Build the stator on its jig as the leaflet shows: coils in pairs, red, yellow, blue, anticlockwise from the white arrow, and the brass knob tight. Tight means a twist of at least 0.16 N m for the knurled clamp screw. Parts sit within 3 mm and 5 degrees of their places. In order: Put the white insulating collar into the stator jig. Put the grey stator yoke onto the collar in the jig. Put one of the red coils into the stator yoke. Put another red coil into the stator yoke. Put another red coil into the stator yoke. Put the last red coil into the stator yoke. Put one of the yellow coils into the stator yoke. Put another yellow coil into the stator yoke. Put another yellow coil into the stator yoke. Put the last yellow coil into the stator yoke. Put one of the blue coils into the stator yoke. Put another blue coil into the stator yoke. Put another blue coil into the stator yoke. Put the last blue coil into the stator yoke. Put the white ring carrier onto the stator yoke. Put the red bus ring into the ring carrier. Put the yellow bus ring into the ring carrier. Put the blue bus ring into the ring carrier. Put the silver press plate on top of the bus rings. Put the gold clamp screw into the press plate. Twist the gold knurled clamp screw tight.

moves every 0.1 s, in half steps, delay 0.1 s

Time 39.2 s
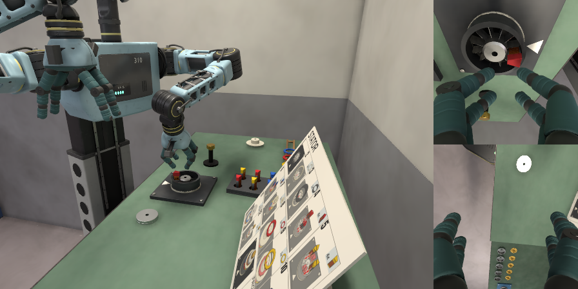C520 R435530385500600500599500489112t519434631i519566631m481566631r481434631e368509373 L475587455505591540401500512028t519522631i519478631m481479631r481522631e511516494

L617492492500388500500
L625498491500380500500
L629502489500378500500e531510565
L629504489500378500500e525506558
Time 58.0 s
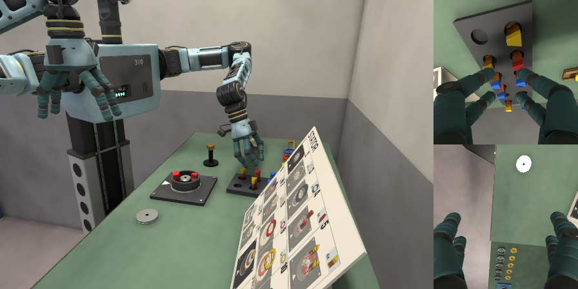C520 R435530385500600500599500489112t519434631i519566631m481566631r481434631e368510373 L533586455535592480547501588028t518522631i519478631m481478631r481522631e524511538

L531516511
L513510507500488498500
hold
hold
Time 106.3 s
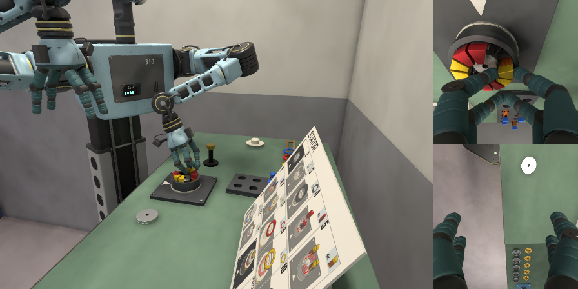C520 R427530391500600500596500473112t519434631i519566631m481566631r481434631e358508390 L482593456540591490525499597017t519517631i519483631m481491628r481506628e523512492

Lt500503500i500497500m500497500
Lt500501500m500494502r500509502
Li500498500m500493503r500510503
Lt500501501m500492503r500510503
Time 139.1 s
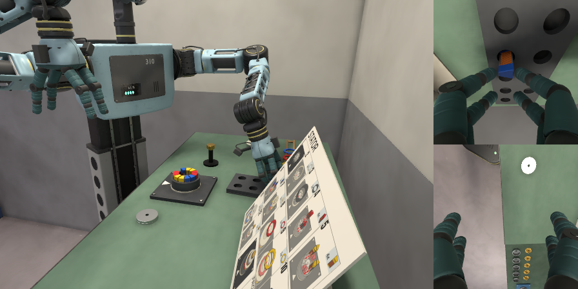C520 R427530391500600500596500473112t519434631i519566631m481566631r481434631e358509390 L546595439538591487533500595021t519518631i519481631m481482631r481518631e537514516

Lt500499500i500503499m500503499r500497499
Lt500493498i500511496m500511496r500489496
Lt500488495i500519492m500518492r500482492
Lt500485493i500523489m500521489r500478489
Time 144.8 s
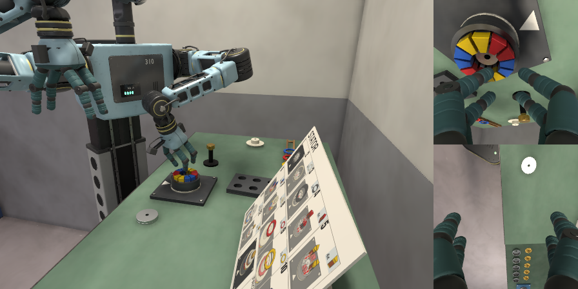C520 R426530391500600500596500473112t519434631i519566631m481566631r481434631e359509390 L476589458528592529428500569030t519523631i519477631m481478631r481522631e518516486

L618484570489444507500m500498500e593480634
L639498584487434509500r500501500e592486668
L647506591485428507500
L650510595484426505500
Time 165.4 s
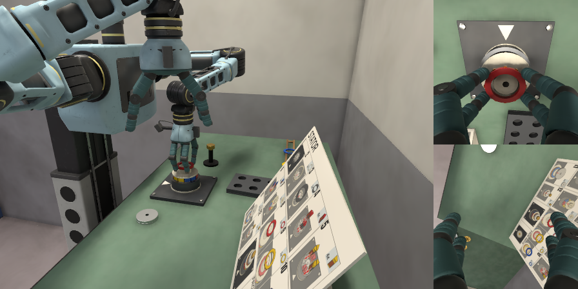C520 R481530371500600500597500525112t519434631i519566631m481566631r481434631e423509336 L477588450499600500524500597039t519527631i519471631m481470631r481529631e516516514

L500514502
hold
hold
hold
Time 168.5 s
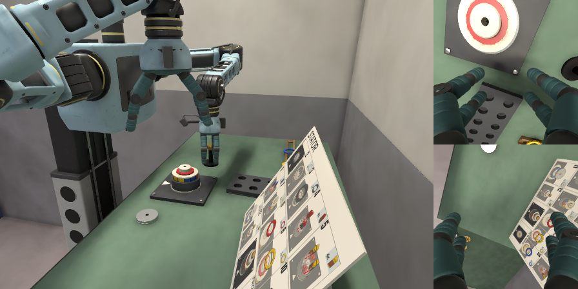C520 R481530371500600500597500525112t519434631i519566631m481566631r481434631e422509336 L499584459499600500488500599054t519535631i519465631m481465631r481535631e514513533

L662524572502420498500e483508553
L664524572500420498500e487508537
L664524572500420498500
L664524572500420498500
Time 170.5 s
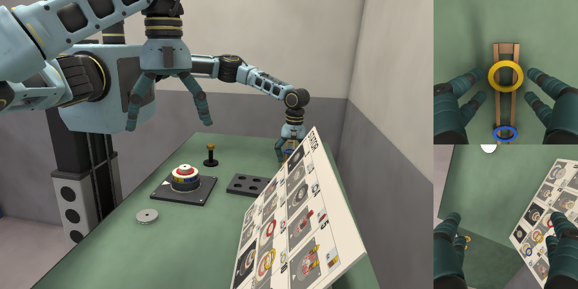C520 R481530371500600500597500525112t519434631i519566631m481566631r481434631e423509336 L570599488500600500403500525054t519535631i519465631m481465631r481535631e513523535

L498530500t500490500
Lt500495500i500505500m500505500r500495500
Lt500495500i500505500m500505500r500495500
Lt500501500i500501500m500501500r500495500
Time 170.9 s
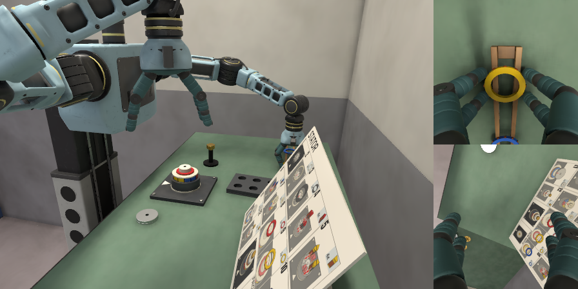C520 R481530371500600500597500525112t519434631i519566631m481566631r481434631e422509336 L570605488500600500403500525044t519528631i519469631m481468631r481531631e514525534

Lt500499500i500501500m500501500r500499500
Lt500496499i500506499m500507499r500495499
Lt500492499i500512498m500512498r500490498
Lt500491498i500515497m500515497r500487497
Lr500487497
L494488501500502500500i500513497
L488472497500504500500
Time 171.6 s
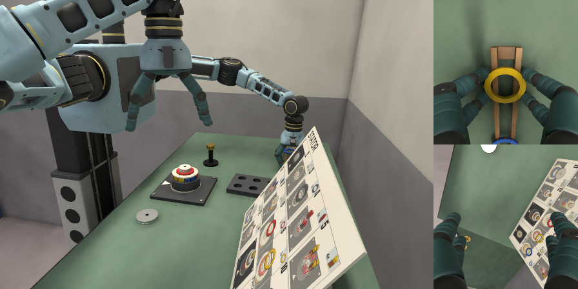C520 R481530371500600500597500525112t519434631i519566631m481566631r481434631e422509336 L570605488500600500403500525040t519527631i519471631m481470631r481528631e514526534

L467452487500516500500
L438438477500528500500
L403436462500546500500
L374438451500560500500e488462543
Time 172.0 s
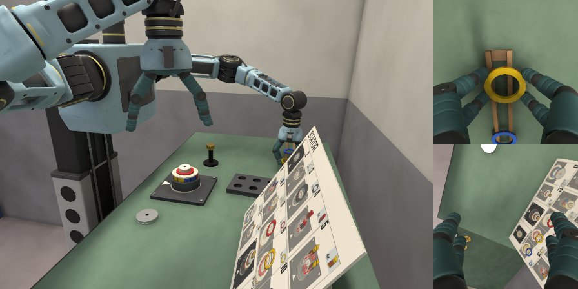C520 R481530371500600500597500525112t519434631i519566631m481566631r481434631e422509336 L566599486500600500405500532040t519527631i519471631m481470631r481528631e513522537

L356444444500568502500e487462533
L346446441500572502500
L343452438500574504500
L341456438500576504500
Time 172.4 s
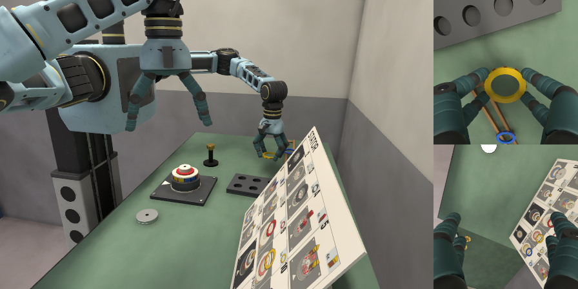C520 R481530371500600500597500525112t519434631i519566631m481566631r481434631e423510336 L546590478501600500421501561040t519527631i519471631m481470631r481528631e511516544

L339464438502578502500
L337474436502578502500e514482459
L337482436500578502500e517482443
L335490436500578502500
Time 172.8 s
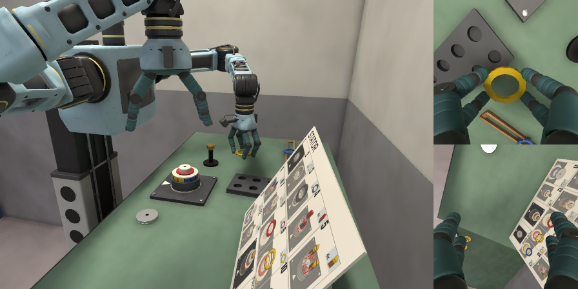C520 R481530371500600500597500525112t519434631i519566631m481566631r481434631e423510336 L521584468501600500452500588040t519527631i519471631m481470631r481528631e511513542

L335496436500578504500
L339500438500578504500
L352506443500572502500
L370510451500562502500
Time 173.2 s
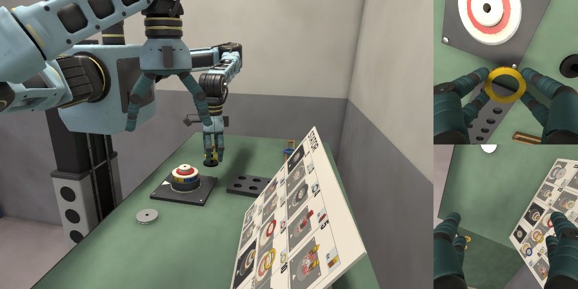C520 R481530371500600500597500525112t519434631i519566631m481566631r481434631e423509336 L496583457501600500493500600040t519527631i519471631m481470631r481528631e515512529

L403516464500546502500
L434520476500530502500
L465518489498516502500
L482510496498508502500
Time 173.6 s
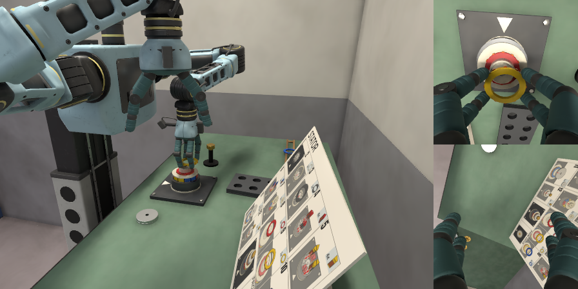C520 R481530371500600500597500525112t519434631i519566631m481566631r481434631e423509336 L480585450501600501519499598040t519527631i519471631m481470631r481528631e515514515

hold
L496500502
hold
hold
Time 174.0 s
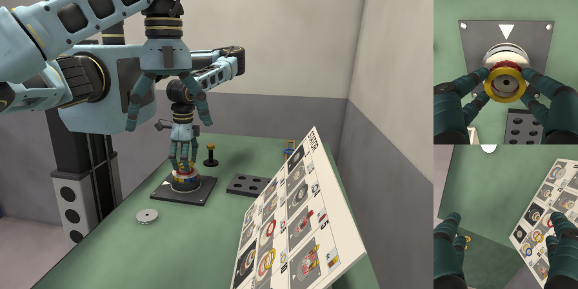C520 R481530371500600500597500525112t519434631i519566631m481566631r481434631e423509336 L477586449500600500524500597040t519527631i519471631m481470631r481528631e515515513

L500502504
L499506506
L499512506
L500516504
L498520504
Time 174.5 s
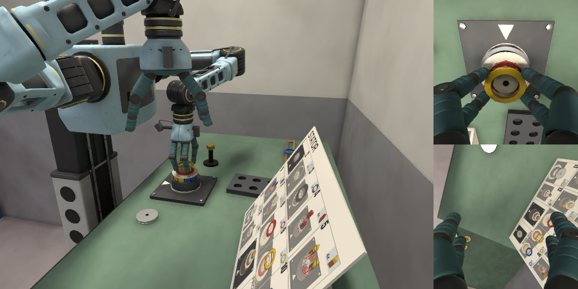C520 R481530371500600500597500525112t519434631i519566631m481566631r481434631e423509336 L477587450500600500524500597040t519527631i519471631m481470631r481528631e515515514

L498520504
hold
hold
L498502502
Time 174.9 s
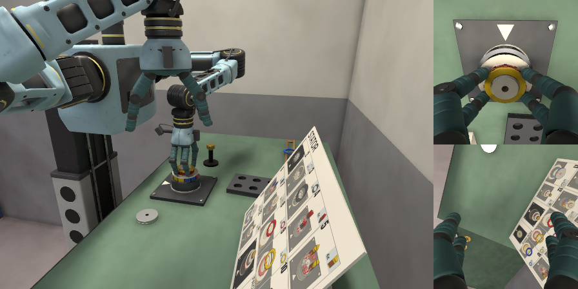C520 R481530371500600500597500525112t519434631i519566631m481566631r481434631e423509336 L477590450500600500524500597040t519527631i519471631m481470631r481528631e516517513

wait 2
L500498502t500496499i500507499m500507499r500494499
Lt500499500i500499500m500499500r500501500
Lt500502500i500498500m500498500r500502500
Lt500504500i500496500m500496500r500504500
Lt500504500i500496500m500496500r500504500
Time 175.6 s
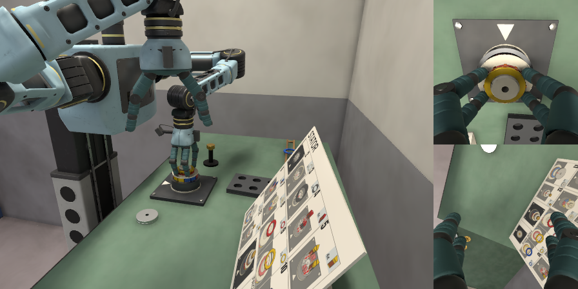C520 R481530371500600500597500525112t519434631i519566631m481566631r481434631e423509336 L477590450500600500524500597043t519529631i519469631m481468631r481530631e516517513

Lt500503500i500497500m500497500
Lt500503500m500499500
hold
L498496502
L498484502
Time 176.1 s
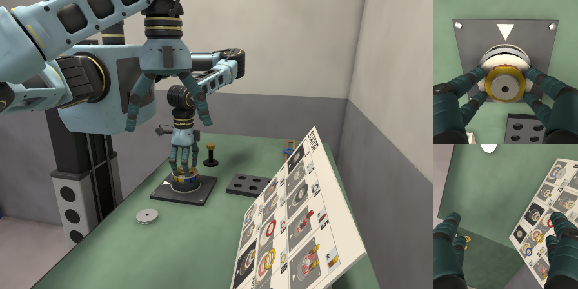C520 R481530371500600500597500525112t519434631i519566631m481566631r481434631e423509336 L477590450500600500524500597051t519533631i519466631m481465631r481533631e516517513

L502470504t500502500i500499500m500499500r500502500e499480506
L515458513500492500500e500470524
L534454529500484500500
L566464552500470500500
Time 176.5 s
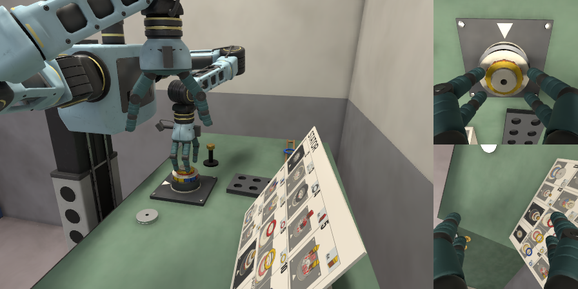C520 R481530371500600500597500525112t519434631i519566631m481566631r481434631e423509336 L478586451500600500522500597053t519535631i519466631m481465631r481535631e516514515

L596480572500458500500
L619498588500448500500
L630510599502442500500
L636516602502438498500
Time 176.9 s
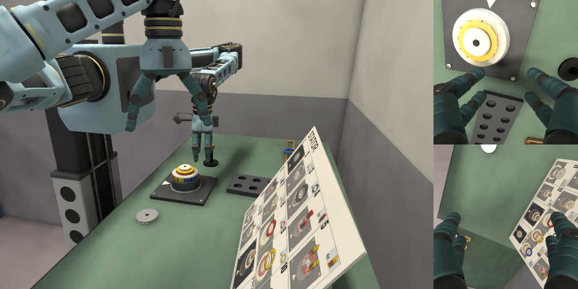C520 R481530371500600500597500525112t519434631i519566631m481566631r481434631e423509336 L494583461499600499500501600053t519535631i519465631m481465631r481535631e514512531

L638518604502438498500
L640518604502438498500e456508597
L640518606502438498500e459506577
L640518606502438498500e465506559
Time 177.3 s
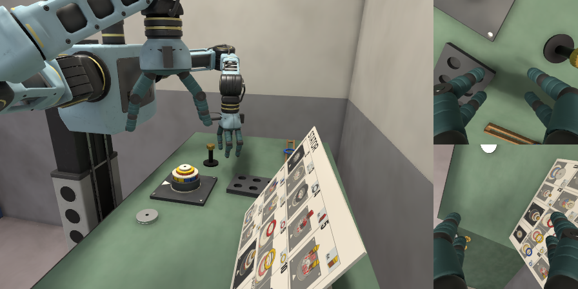C520 R481530371500600500597500525112t519434631i519566631m481566631r481434631e423509336 L516586477499600500467500594053t519535631i519465631m481465631r481535631e508514550

L640518606502438498500e472508544
L640520606502436498500e479512532
L642520606502436498500e489512517
L642520606500438498500e498510504
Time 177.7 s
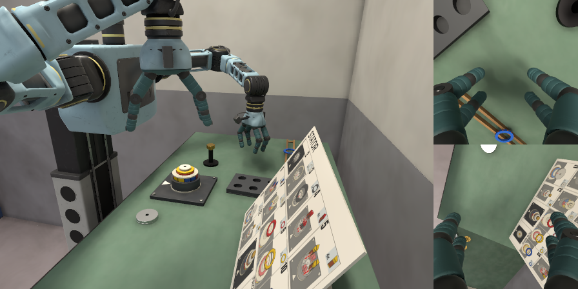C520 R481530371500600500597500525112t519434631i519566631m481566631r481434631e423509336 L538588493499600500438500578053t519535631i519465631m481465631r481535631e503515558

L640520606502438498500
L640520604502438496500
L638518602502438496500
L626522595502442496500
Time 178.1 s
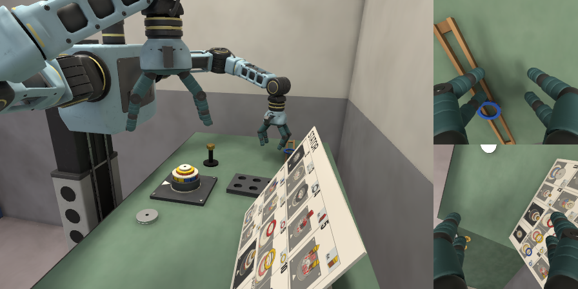C520 R481530371500600500597500525112t519434631i519566631m481566631r481434631e423509336 L560592509498600500415499553054t519535631i519465631m481465631r481535631e503517558

L611524584502450496500
L581528561500464496500
L553528541500476496500
L526520520
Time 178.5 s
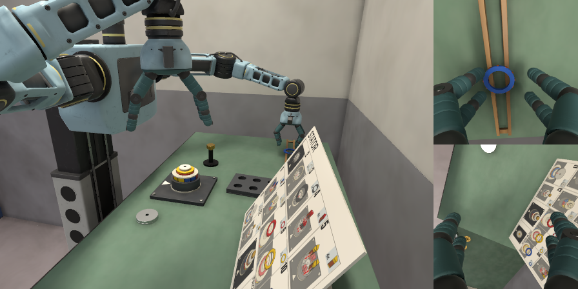C520 R481530371500600500597500525112t519434631i519566631m481566631r481434631e423509336 L577596522499600499404499529054t519535631i519465631m481465631r481535631e508521550

hold
L504504502502498498500
hold
hold
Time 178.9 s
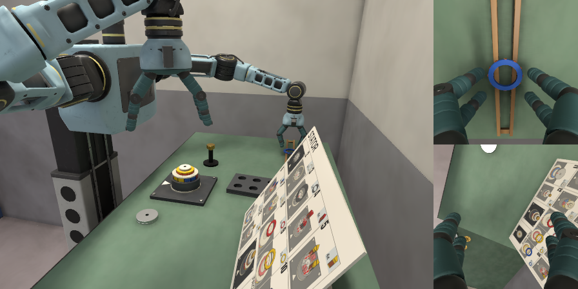C520 R481530371500600500597500525112t519434631i519566631m481566631r481434631e423509336 L579598523500600500403500526054t519535631i519465631m481465631r481535631e509523548

hold
L498512500
L496526500
L496536500
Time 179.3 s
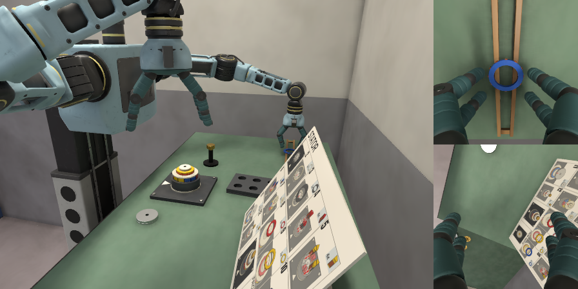C520 R481530371500600500597500525112t519434631i519566631m481566631r481434631e423509336 L580599523500600500403500525054t519535631i519465631m481465631r481535631e509523547

L498538500t500494500i500505500m500506500r500494500
L498530498t500490500m500510500r500490500
L498518500t500495500i500505500m500505500r500495500
Lt500495500i500505500m500505500r500495500
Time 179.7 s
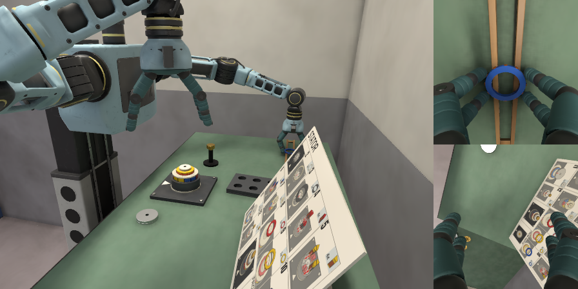C520 R481530371500600500597500525112t519434631i519566631m481566631r481434631e423509336 L580604523500600500403500525044t519529631i519469631m481470631r481530631e510526546

Lt499499500i500503499r500498500
Lt499495499i500508498m500509498r500493498
Lt500492498i500513497m500514496r500488497
Lt500491498i500514497m500515496r500486497
hold
L496498500
L494486497e500488502
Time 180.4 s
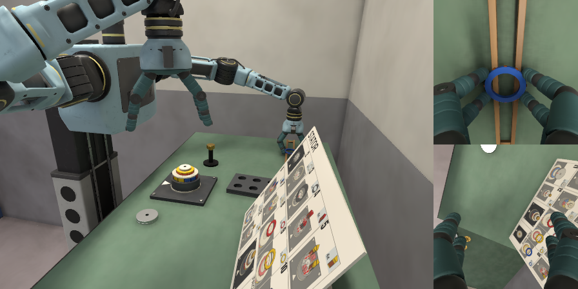C520 R481530371500600500597500525112t519434631i519566631m481566631r481434631e423509336 L580605523500600500403500525041t519528631i519471631m481471631r481528631e510526545

L487470493500504500500e495476514
L462450475500516500500
L432438454500530500500
L398438429500544500500
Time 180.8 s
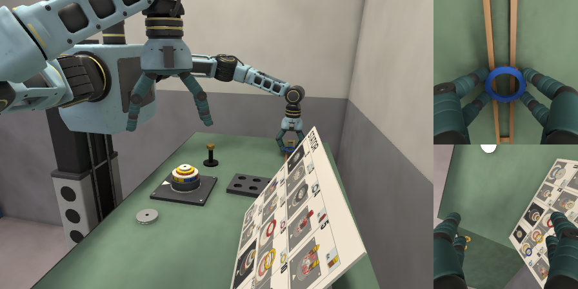C520 R481530371500600500597500525112t519434631i519566631m481566631r481434631e423509336 L577600521500600500404500530041t519528631i519471631m481471631r481528631e509523548

L373444413500554500500
L358450402500560502500
L352452397500562502500e480474528
L350454395500564504500e489476515
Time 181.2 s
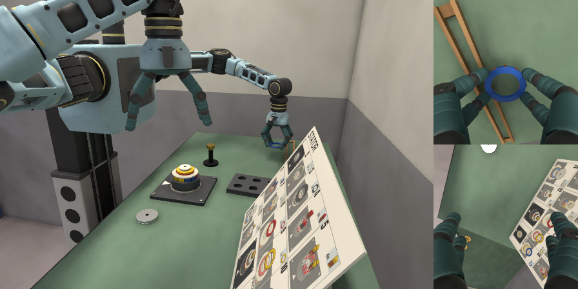C520 R481530371500600500597500525112t519434631i519566631m481566631r481434631e423509336 L561592509501600501414501552041t519528631i519471631m481471631r481528631e504518557

L348458395500566504500e500476498
L346464395500566504500
L346470395500566502500
L347478393500566502500
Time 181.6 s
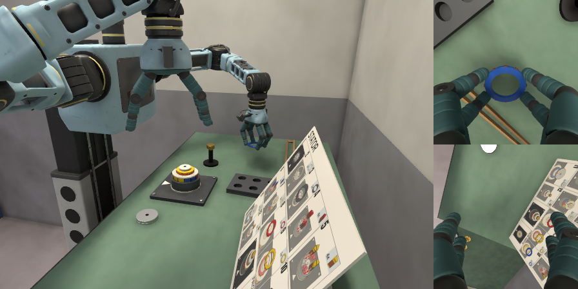C520 R481530371500600500597500525112t519434631i519566631m481566631r481434631e423509336 L535585491501600501441500581041t519528631i519471631m481471631r481528631e503514559

L347486393500568502500e537486437
L347492393500568504500
L347496393500568504500
L344498394500566504500
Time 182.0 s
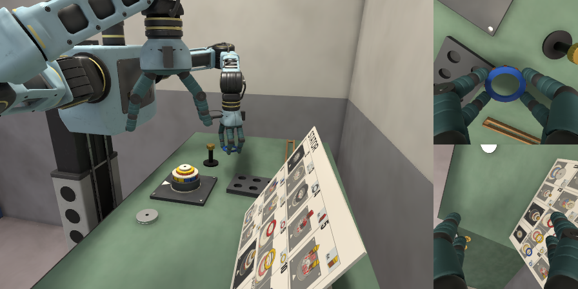C520 R481530371500600500597500525112t519434631i519566631m481566631r481434631e423510336 L511583473501600501473499596041t519528631i519471631m481471631r481528631e508512550

L346500395498566502500
L354504401498562502500
L369510413498556502500
L399516433498542502500e508510386
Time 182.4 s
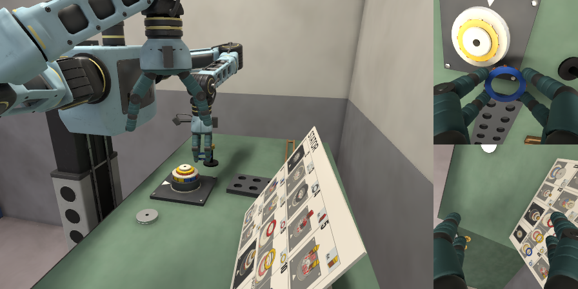C520 R481530371500600500597500525112t519434631i519566631m481566631r481434631e423510336 L488583457501600501508499600041t519528631i519471631m481471631r481528631e515512529

L431520456498530502500
L462516477
hold
hold
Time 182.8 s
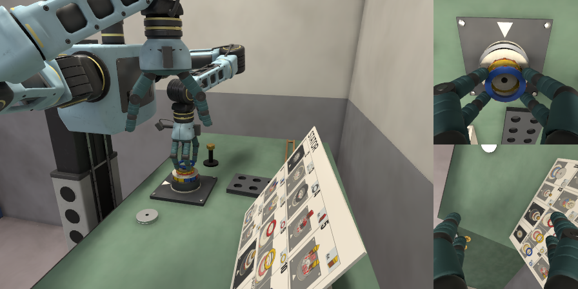C520 R481530371500600500597500525112t519434631i519566631m481566631r481434631e423509336 L478586450501600501523499597041t519528631i519471631m481471631r481528631e515513514

hold
hold
L498506502
L498512502
L500518504
